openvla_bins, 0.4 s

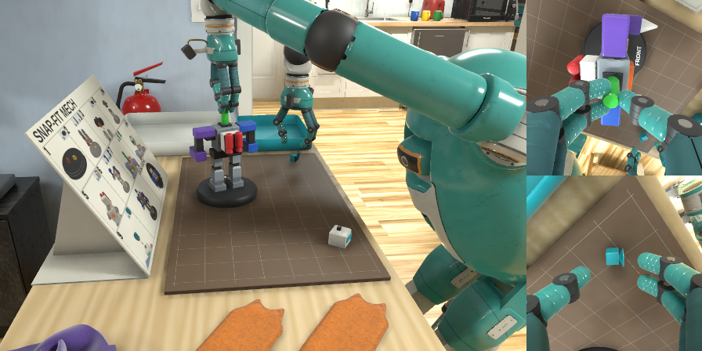R 86 -97 1208, -1 91 40, 86 21 -46, 44, tips 0 -31 146, 12 30 146, -12 30 146. L -85 -154 962, 2 92 40, -46 -35 82, 6, tips 0 12 146, 12 -11 146, -12 -11 147. Base. Camera 1302, 1 -91 -41

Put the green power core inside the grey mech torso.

128 128 128 128 128 128 89 128 128 128 128 128 128 128 128 128 128 132 130 128 128 128 0 128 128 128 128 128 128 128 128 128 128 128 128
